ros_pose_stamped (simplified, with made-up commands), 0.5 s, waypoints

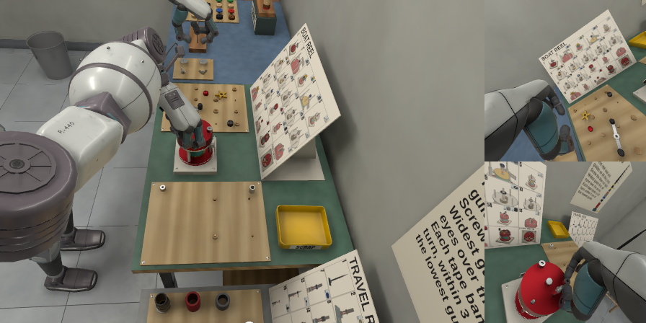R 585 -47 107, 1 1 -100, 61 -79 0, 3, tips 22 41 133, 28 73 134, 9 54 81. L 606 304 188, 0 0 -100, -100 0 0, 13, tips 24 -35 134, 26 -81 135, 9 -54 93. Base. Camera 643 -603 728, 11 62 -78, 99 -7 8
right_pose: {position: {x: 0.5848, y: -0.0471, z: 0.1066}, orientation: {x: -0.947, y: -0.321, z: -0.005, w: 0.002}}
right_gripper: {position: 0.0026}
right_thumb: {thumb_x: 0.0219, thumb_y: 0.0406, thumb_z: 0.1332}
right_index: {index_x: 0.0281, index_y: 0.0727, index_z: 0.1345}
right_middle: {middle_x: 0.0087, middle_y: 0.0545, middle_z: 0.0808}
left_pose: {position: {x: 0.6061, y: 0.3040, z: 0.1884}, orientation: {x: 0.706, y: -0.708, z: 0.001, w: 0.002}}
left_gripper: {position: 0.0129}
left_thumb: {thumb_x: 0.0238, thumb_y: -0.0346, thumb_z: 0.1335}
left_index: {index_x: 0.0260, index_y: -0.0815, index_z: 0.1354}
left_middle: {middle_x: 0.0088, middle_y: -0.0543, middle_z: 0.0926}
base: {forward: 0.0000, left: 0.0000, turn_left: 0.000}

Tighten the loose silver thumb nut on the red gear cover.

right_pose: {position: {x: 0.5851, y: -0.0469, z: 0.1061}, orientation: {x: -0.947, y: -0.321, z: -0.003, w: 0.000}}
right_gripper: {position: 0.0081}
right_thumb: {thumb_x: 0.0229, thumb_y: 0.0373, thumb_z: 0.1320}
right_index: {index_x: 0.0277, index_y: 0.0770, index_z: 0.1340}
right_middle: {middle_x: 0.0087, middle_y: 0.0553, middle_z: 0.0803}
left_pose: {position: {x: 0.6064, y: 0.3042, z: 0.1882}, orientation: {x: 0.706, y: -0.708, z: 0.001, w: 0.003}}
left_gripper: {position: 0.0133}
left_thumb: {thumb_x: 0.0236, thumb_y: -0.0339, thumb_z: 0.1334}
left_index: {index_x: 0.0255, index_y: -0.0820, index_z: 0.1352}
left_middle: {middle_x: 0.0088, middle_y: -0.0543, middle_z: 0.0918}
